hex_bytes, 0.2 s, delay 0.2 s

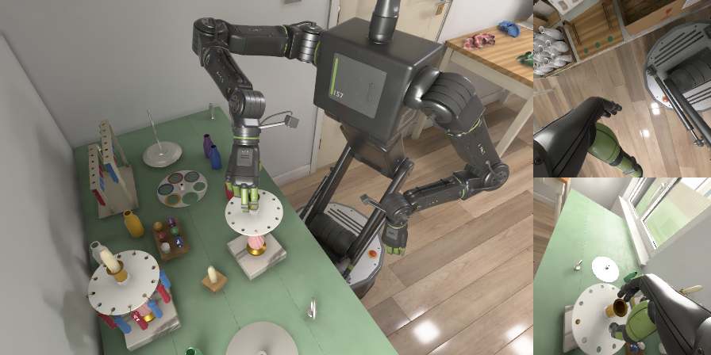R -42 604 507, 0 100 1, -9 1 -100, 47, tips 14 16 124, 24 78 125, 6 78 125, -10 41 64, -22 40 57. L 439 932 616, 60 62 50, 31 -76 58, 96, tips 15 12 123, 21 -106 124, 4 -106 125, -13 -107 122, -28 -104 102. Base. Camera 1630, -1 73 69, 100 1 0

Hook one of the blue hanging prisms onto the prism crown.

7FF7FB7C0800800800847800800800800800800800800800800800800800800800800800800800800800000800800800800800800800800800800800800800800800800800800
